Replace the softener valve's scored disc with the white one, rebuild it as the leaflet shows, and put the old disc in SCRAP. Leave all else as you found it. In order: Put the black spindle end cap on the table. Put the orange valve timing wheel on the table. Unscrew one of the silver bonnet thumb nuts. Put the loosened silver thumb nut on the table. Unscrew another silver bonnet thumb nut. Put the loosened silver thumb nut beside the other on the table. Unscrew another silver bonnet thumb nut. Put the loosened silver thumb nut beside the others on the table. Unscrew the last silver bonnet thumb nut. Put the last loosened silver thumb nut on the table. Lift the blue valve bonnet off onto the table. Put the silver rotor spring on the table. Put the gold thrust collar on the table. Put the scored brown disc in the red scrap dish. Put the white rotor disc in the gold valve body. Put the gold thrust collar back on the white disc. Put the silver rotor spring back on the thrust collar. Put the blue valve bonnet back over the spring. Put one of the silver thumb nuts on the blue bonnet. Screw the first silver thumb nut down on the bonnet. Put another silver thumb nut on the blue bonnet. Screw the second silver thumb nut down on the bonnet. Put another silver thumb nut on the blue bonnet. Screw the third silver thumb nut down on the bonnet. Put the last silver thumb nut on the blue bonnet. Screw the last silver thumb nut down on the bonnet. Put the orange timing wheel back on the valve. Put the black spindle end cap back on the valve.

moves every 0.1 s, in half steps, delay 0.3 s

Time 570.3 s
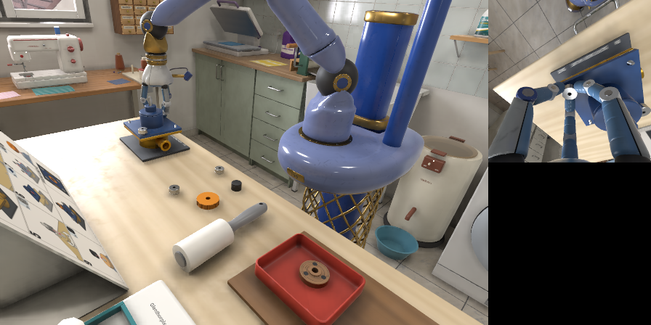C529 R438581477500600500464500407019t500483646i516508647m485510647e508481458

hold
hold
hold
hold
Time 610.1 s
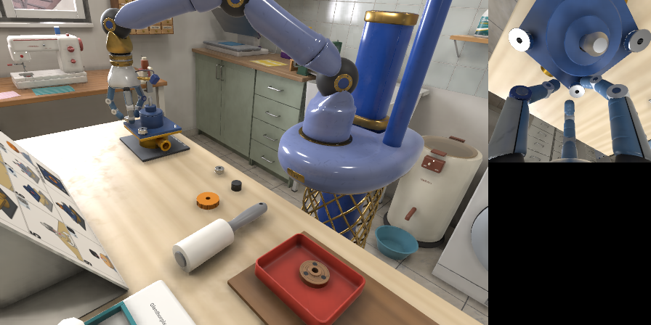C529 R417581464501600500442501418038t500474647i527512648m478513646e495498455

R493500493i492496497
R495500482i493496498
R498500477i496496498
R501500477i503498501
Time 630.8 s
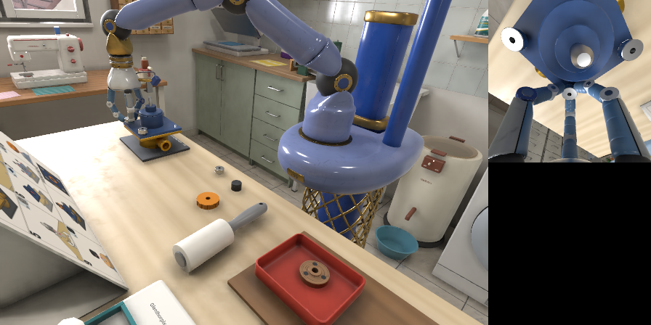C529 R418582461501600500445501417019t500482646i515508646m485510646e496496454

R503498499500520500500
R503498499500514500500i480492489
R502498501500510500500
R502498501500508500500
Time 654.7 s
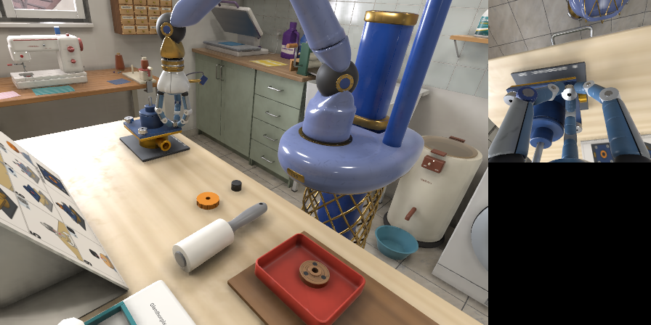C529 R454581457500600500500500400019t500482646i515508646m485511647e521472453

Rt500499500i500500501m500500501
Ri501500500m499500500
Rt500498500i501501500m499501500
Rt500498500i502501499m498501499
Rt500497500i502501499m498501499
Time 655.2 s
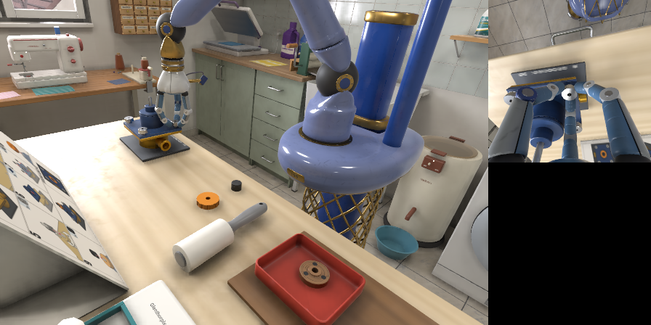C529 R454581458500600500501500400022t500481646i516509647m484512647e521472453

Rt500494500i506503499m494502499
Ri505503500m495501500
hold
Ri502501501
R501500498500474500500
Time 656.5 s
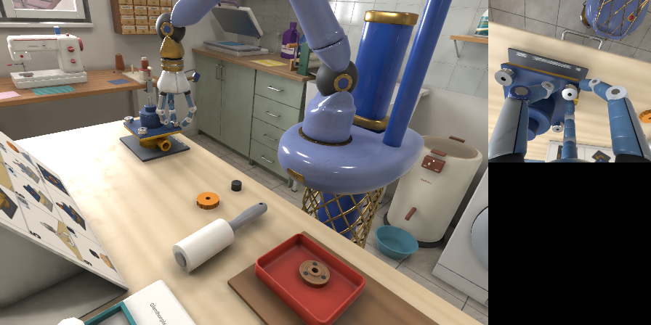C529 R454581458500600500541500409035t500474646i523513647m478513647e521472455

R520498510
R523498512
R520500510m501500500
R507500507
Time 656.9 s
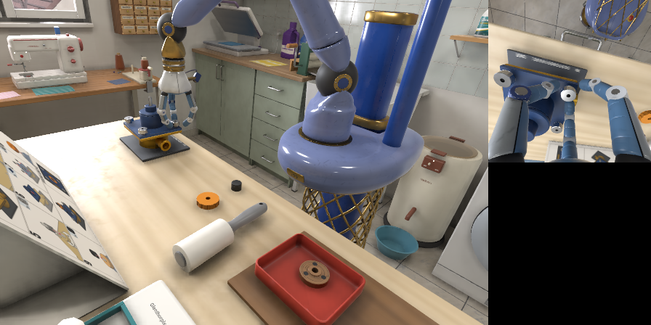C529 R456581458499600500541500409036t500474646i523513647m477513647e522471456

R497500505m505497498e495502492
R491500504m506496498
R489500502m506494498
R489500507m505493498
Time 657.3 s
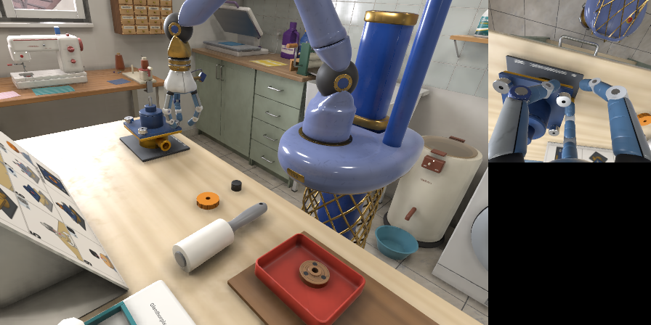C529 R458581460499600500541500409039t500474646i523513647m474517648e523470456

R489500510m505492498
R491500511
R491500514m505490497
R493500515m506489497
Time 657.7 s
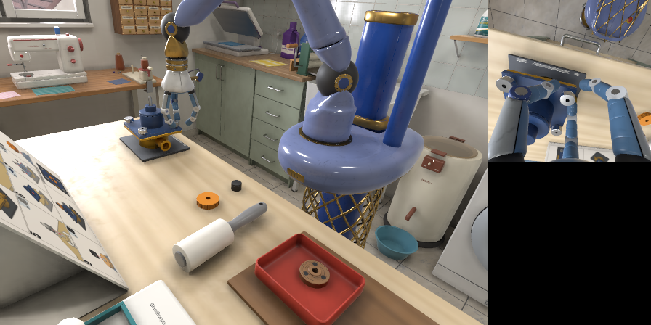C529 R455581460500600500541500409038t500474646i523513647m477519648e522471455

R496500514m507487496
R491500506m509488496
R486500496m510491496
R481500488m508495497
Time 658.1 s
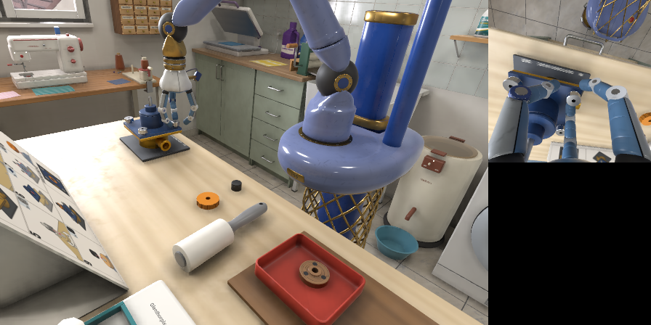C529 R454581462499600500541500409039t500474646i523513647m473514648e521471456

R481498485m502501500
R490500486m497506502
R498500489m495507503
R500500488i496501499m496506502
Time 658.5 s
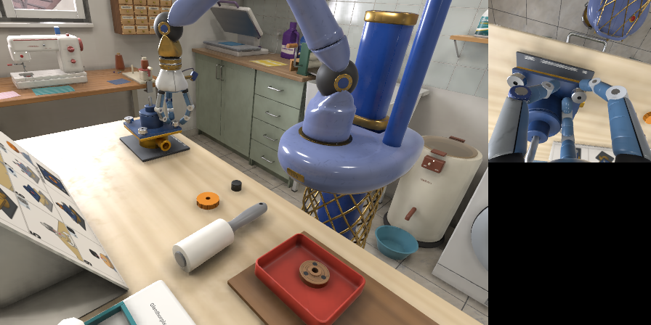C529 R451581461500600500541500409031t500474646i524513647m483505644e518473455

R500500488i495502499
R499500487i494502499
R496500488i493502498
R493500489i492502498
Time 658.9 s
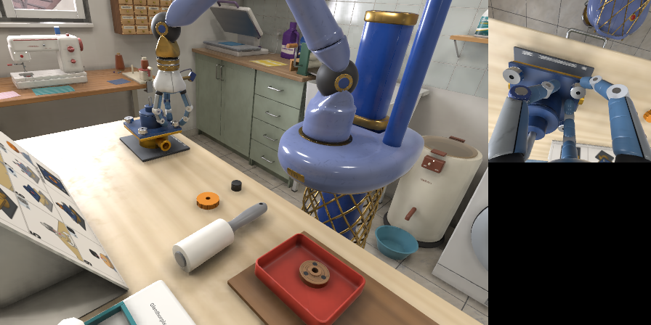C529 R451581458500600500541500409037t500474646i527512647m478513647e518473454

R493500489i491501498
R501500487i490500498
R511500483
R518498483i494497498
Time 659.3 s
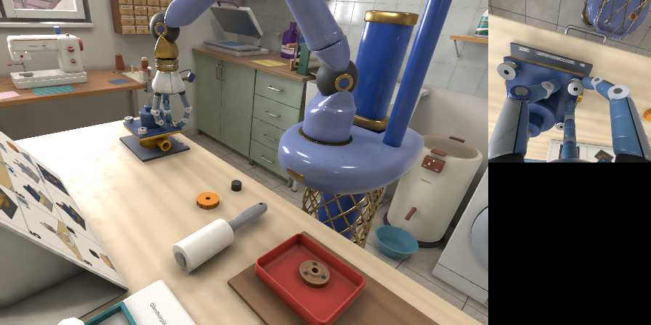C529 R450581456500600500541500409038t500474646i526516647m478513647e518474454

R517498485i502498500
R513500494i504499501
R510500504i505499501
R511500509t500504499i503500501
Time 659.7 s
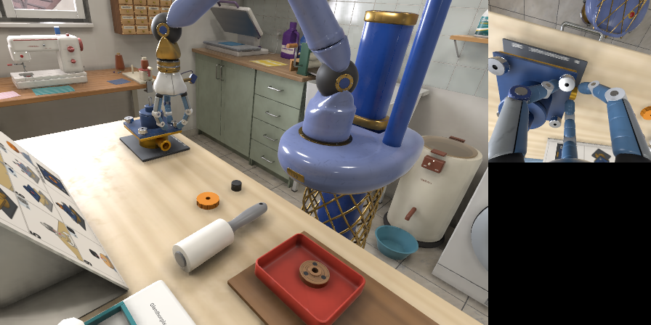C529 R453581453499600500541501409035t500472647i518514645m478513647e520472452

R514500509t500505499
R515502507t500506499
R514502504
R513500501t500507498
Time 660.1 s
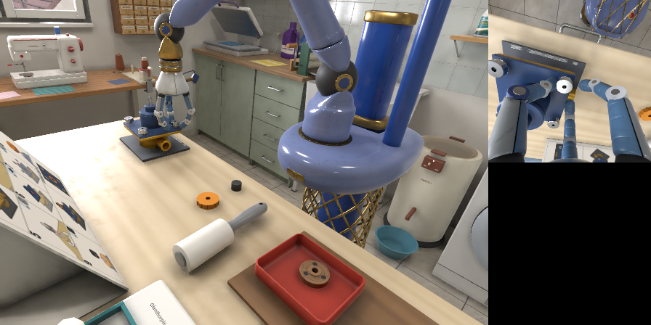C529 R454581454499600500541501409038t500470647i522513646m478513647e521471453

R514500500t500508498
R514500497t500509498
R512500496t500509497
R508500505t500509497
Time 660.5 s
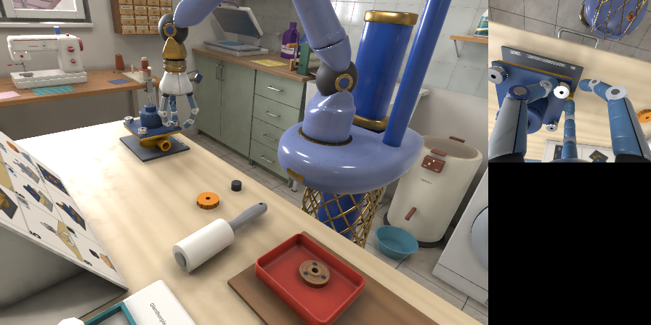C529 R457581455499600500541501409038t500471648i522513647m478513647e523470453

R506500516t500510497
R503500521
R502500523
R498500515t500496501
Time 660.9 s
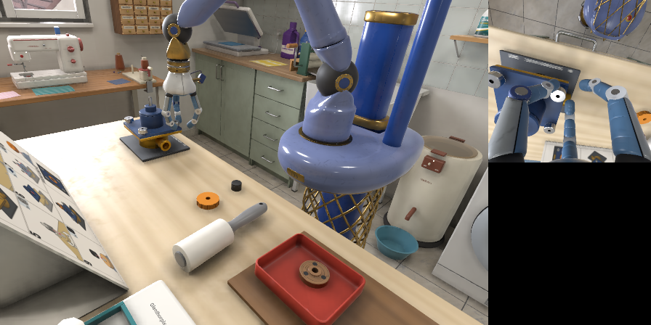C529 R458581457499600500541501409033t500477646i522513647m478513647e524470454

R491500506t500494502
R489500502m501496499
R486500503t500497501
R487500506
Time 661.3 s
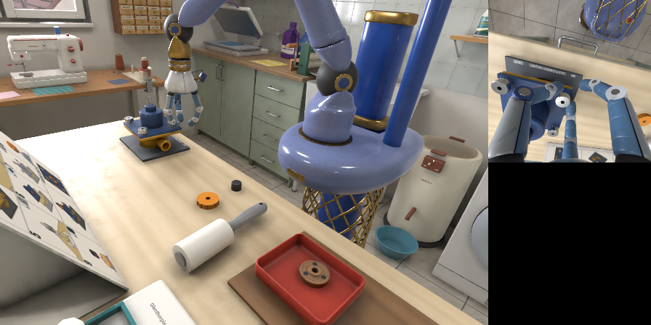C529 R458581459500600500541500409035t500477646i522513647m478517647e523470455

R487500509t500499500m500493499
R490500512
R493500515m501491499
R495500516m502490498
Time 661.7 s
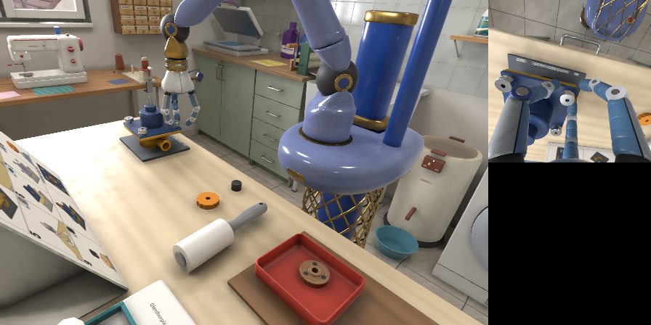C529 R456581460500600500541500409038t500475647i522513647m477519647e522471455

R496500514m505489498
R491500504
R485500493m508494498
R482500487m505499499
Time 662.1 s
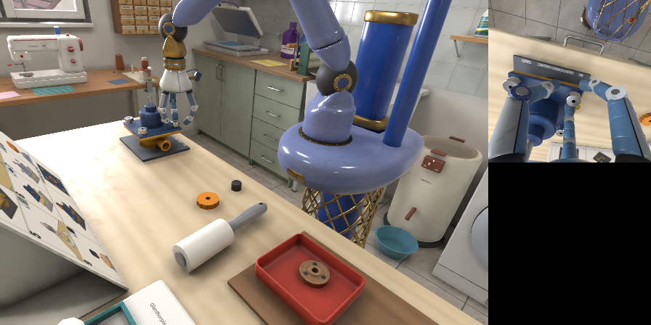C529 R454581462500600500541500409038t500474647i522513647m472512647e521472456

R482498487m501504500
R489500488m499506501
R498500489m498505501
R500500488
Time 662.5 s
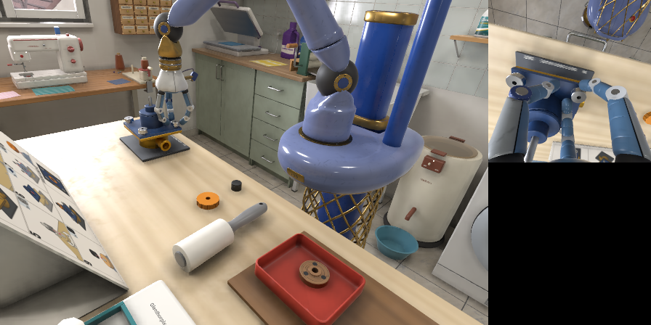C529 R451581460500600500541500409033t500474647i523513647m480508646e518473456

R500498488i495502499
R499498487
R497500486i493502499
R495500490i492502499
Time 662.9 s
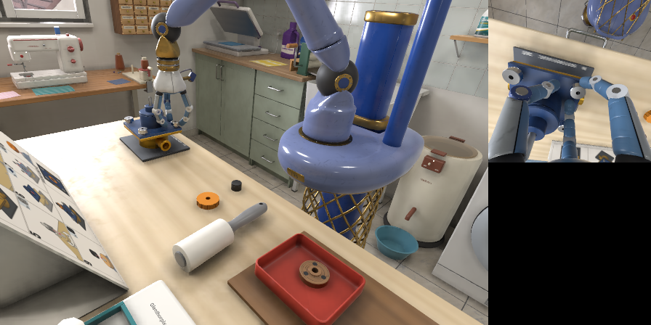C529 R451581458500600500541500409037t500474647i527511647m478512647e518473455

R495500490i491502498
R501500487i491500498
R510500485i491498497
R517498485i496498499
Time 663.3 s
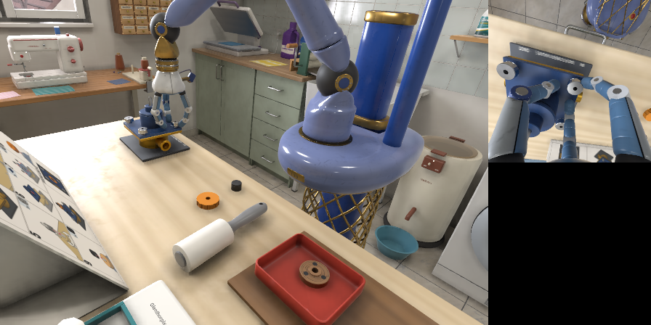C529 R450581456500600500541500409038t500474647i526516648m478512647e518473454

R516498486i502499500
R512500496i504499501
R510500504i504499501
R512500507t500504499i503500501
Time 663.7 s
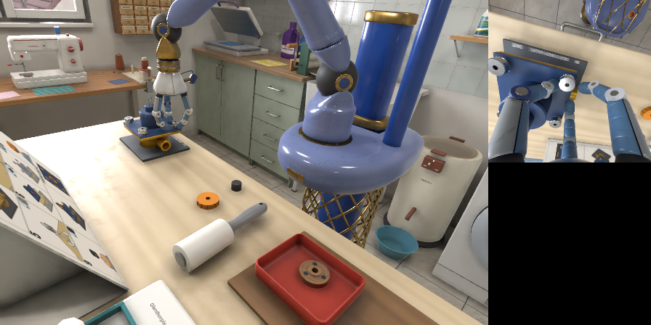C529 R453581453499600500541501409035t500471647i519514646m478512647e520472453

R512502507
R513502506t500506498
R514500504
R515500502t500507498
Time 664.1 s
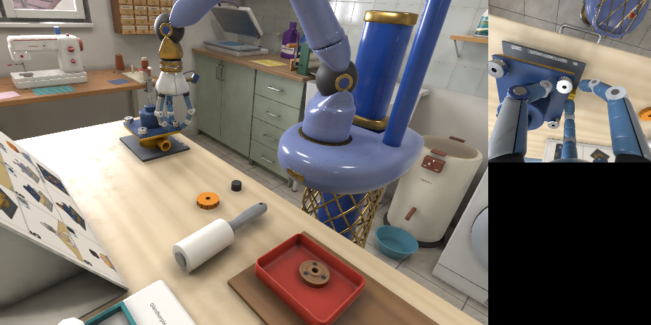C529 R454581454499600500541501409037t500471648i522513647m478512647e521471453

R514500500
R514500497t500508497
R512500496t500509497
R508500495
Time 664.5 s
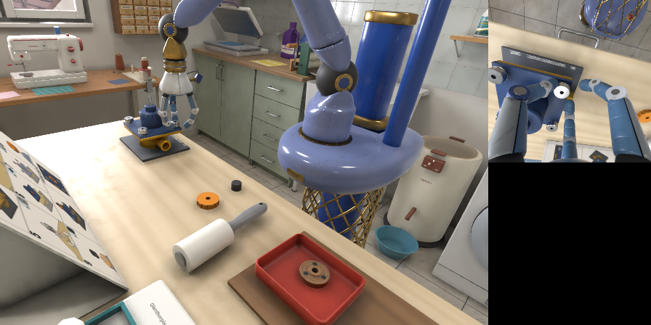C529 R456581455499600500541501409038t500471647i522513647m478512647e523470454

R503500495t500509497
Rt500509497
Rt500510497
hold
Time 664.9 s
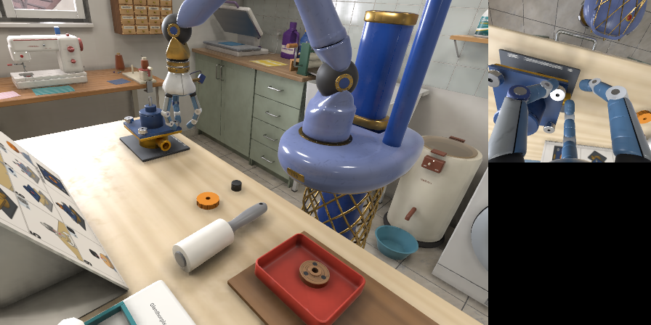C529 R458581455499600500541501409037t500472647i522513647m478512647e524470454

Rt500510497
Rt500510497
hold
hold
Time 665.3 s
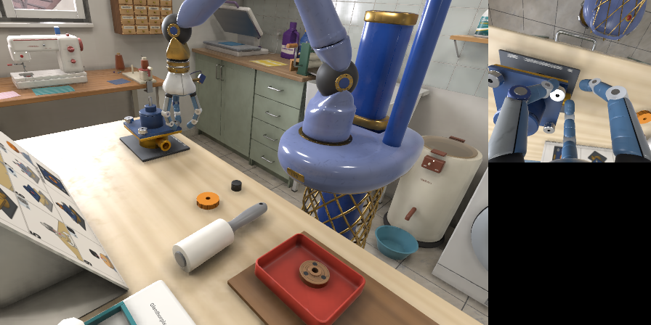C529 R458581455499600500541501409036t500473647i522513647m478512647e524470454

Rt500510497
hold
R501500503
R501500513t500510496
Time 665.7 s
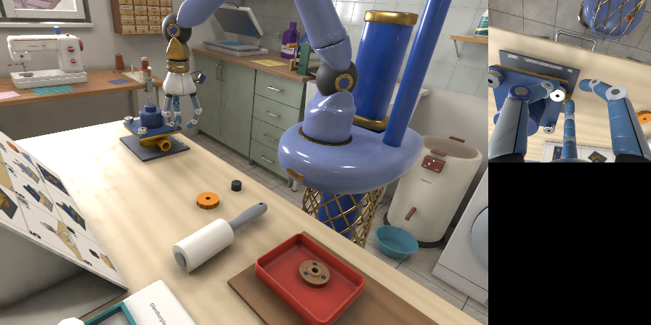C529 R458581455500600500541501409036t500473647i522513647m478512647e524470454

R502500520
R502498523t500504498
R498500515t500496501
R491500506t500492503
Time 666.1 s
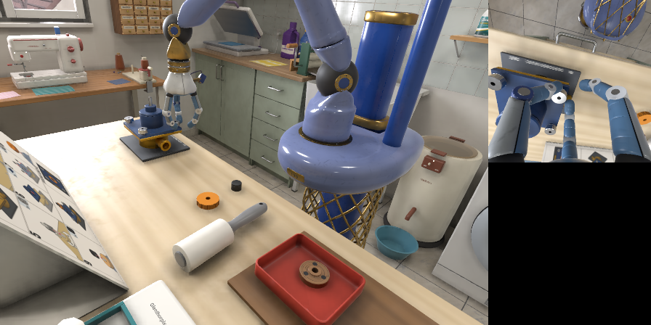C529 R458581458500600500541500409030t500482644i522513647m478512647e524470455

R489500502t500492503
R488500504m501495499
R489500507m501494499
R487500509
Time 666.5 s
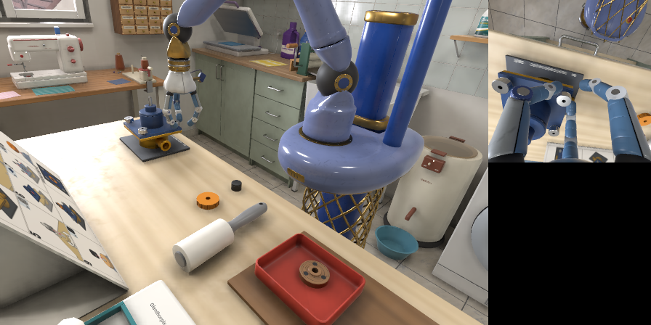C529 R457581459500600500541500409037t500475646i522513647m477517647e523470455

R490500512m501492499
R491500514m502491498
R496500514m503490498
R498500515m505490497
